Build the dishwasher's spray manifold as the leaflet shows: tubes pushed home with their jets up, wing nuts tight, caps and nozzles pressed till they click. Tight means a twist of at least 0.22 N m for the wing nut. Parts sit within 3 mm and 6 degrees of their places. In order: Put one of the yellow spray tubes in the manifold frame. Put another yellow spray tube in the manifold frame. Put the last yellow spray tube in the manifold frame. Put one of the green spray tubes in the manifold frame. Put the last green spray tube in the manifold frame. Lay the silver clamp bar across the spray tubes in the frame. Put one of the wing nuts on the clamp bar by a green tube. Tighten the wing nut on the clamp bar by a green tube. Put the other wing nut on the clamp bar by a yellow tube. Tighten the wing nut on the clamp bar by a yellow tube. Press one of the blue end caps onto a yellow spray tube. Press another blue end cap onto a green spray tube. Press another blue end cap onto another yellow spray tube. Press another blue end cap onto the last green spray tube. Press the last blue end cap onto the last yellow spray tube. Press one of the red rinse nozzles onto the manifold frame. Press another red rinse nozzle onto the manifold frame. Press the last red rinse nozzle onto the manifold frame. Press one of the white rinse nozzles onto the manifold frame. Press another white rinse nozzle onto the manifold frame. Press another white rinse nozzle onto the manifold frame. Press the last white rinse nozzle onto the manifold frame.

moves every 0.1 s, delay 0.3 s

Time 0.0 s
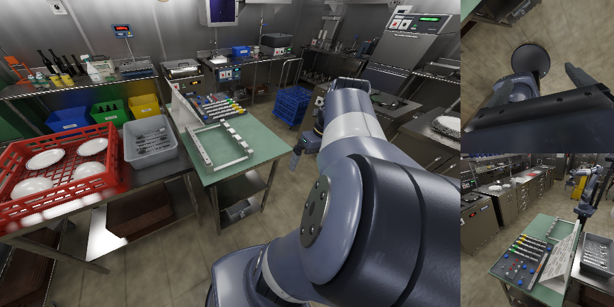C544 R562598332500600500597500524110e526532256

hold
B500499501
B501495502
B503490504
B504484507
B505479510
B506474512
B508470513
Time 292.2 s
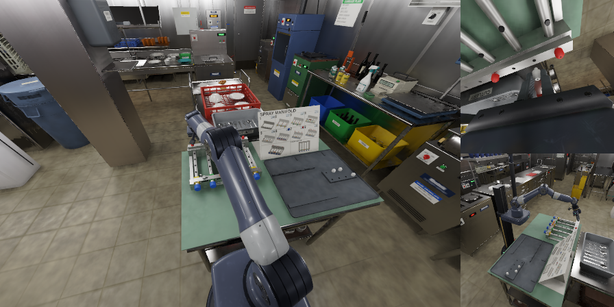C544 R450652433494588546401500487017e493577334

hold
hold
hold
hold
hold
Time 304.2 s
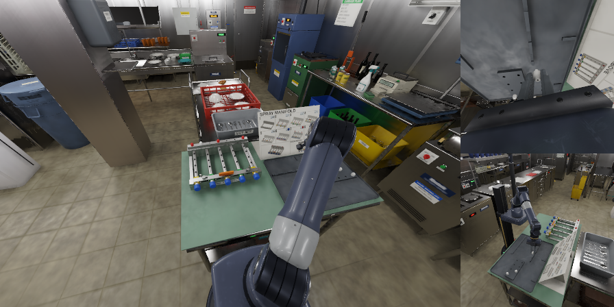C544 R616660404531594515456500590017e562565328

R437496514500488500500
R437496514500488501500
R437496514500488501500
R438495514500487500500
R438495513500487500500
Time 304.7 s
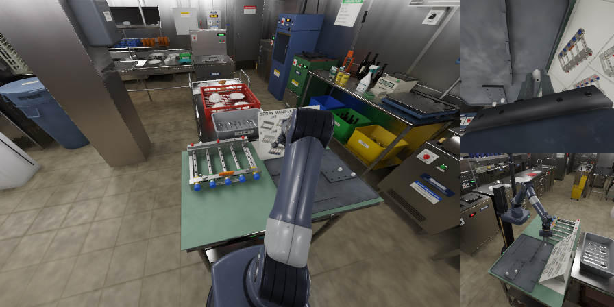C544 R578658412526594522434500575017e546559328

R437495514500488501500
R438496514500488501500
R438496514500487501500
R437495514501487501500
R438496513501488500500
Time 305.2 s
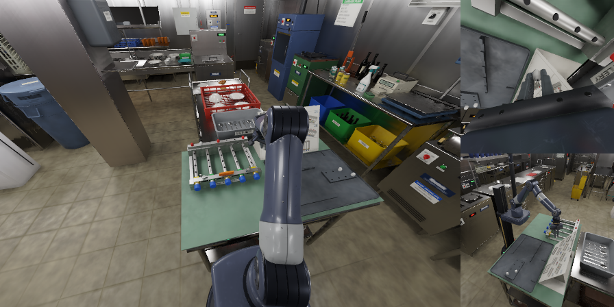C544 R547656418521594527420501560017e531558330

R438496513500488500500
R437495515500488500500
R437495514500487501500
R437496513501487501500
R439496512501488501500
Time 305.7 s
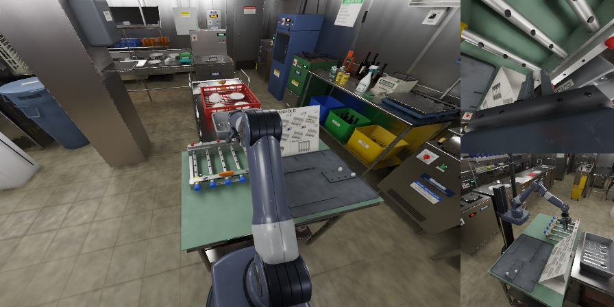C544 R510654426513594531407500538017e517563333

R444496512500489500500
R454496510500491500500
R463498508500492501500
R476499505501495501500
R488501502501497500500
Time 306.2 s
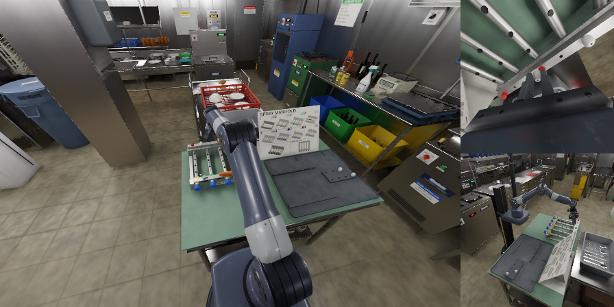C544 R476652433506594533401500516017e503575337

R496503500
R500505499
R501506499
R501505499
hold
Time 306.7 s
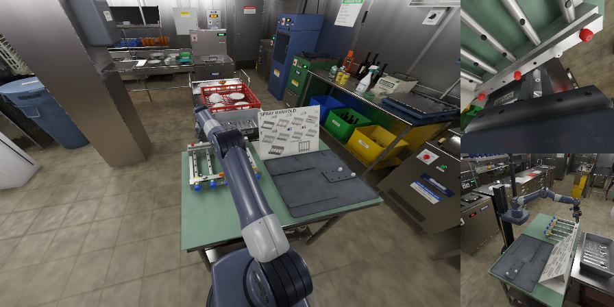C544 R464652436503594534400500507017e497583340

hold
hold
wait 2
R503499499
hold
hold
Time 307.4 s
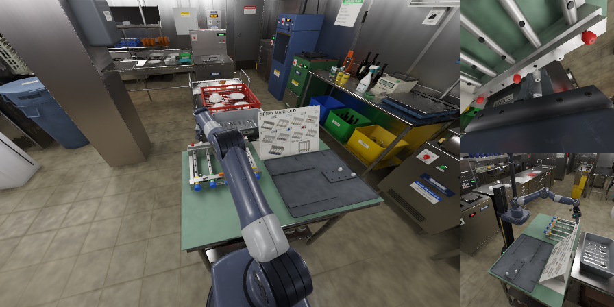C544 R464655436503594534400500507017e497584340

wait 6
R501500499
R501502499
R501503499
R501503499500501501500
R501502499
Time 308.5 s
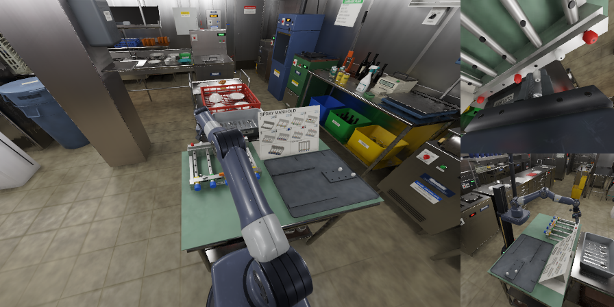C544 R464655436503594534400500507017e497583340

R502502499500500500500
R501502499
R501502499
R501502499
R501503499
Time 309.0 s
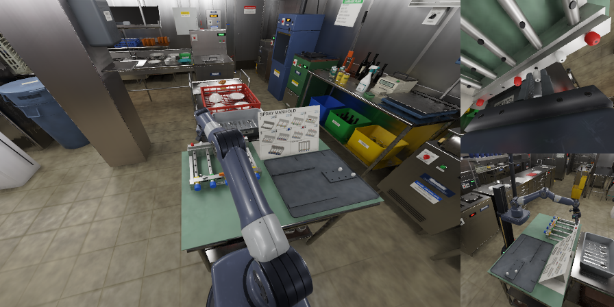C544 R465657436502594534400500508017e497584340

R501504499
R502505499
R501505499
R501506499
R501507499
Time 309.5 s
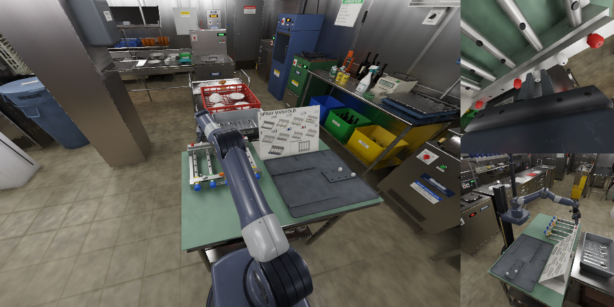C544 R464659436502594534400500508017e497584340

R501509499
R501509499
hold
hold
R501503498
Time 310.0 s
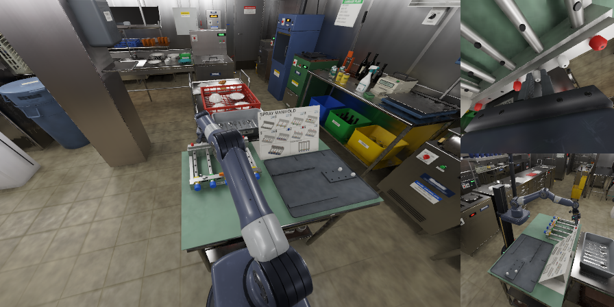C544 R464660436502594535400500508017e497585341

R501501498499500500515
R501500498499500500511
hold
R501499499
R501498499
R501491499
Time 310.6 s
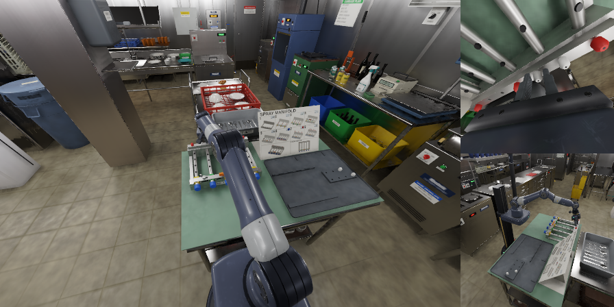C544 R465661436502594534400500508028e497585340

R503483498
R510478496500502500500
R519481493500504500500
R531488489500506500500
R543497484499508500500
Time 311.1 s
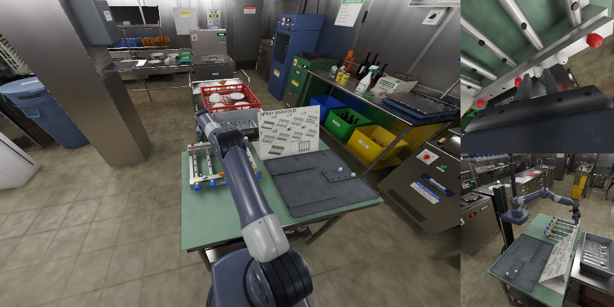C544 R465656435502594534400500508028e497583340

R553502480499510500500
R558503477499511499500
R561503476499512499500
R560503477499512499500
R560503477499512499500
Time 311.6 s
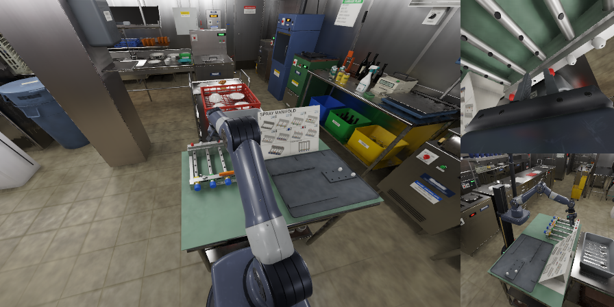C544 R487653428508594533403500522028e506569334

R560503477499512499500
R561503477499512499500
R560503478500512499500
R561503480500512499500
R561504482500512499500
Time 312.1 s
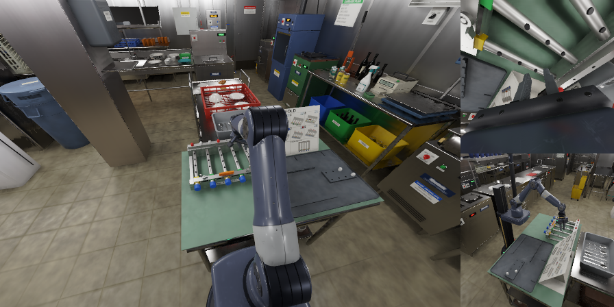C544 R519655416516595529410502543028e520558328

R563504484500512499500
R563504485500512498500
R562504487501511498500
R563504488501511498500
R564504491501511498500
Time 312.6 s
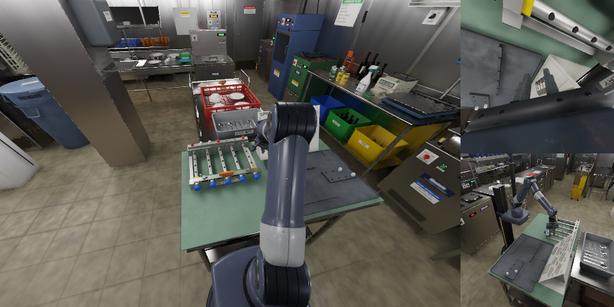C544 R553658407523594524422503563028e533553324

R564504493502511498500
R564504494502511497500
R563503494502511497500
R564503494502511498500
R565503494502512498500
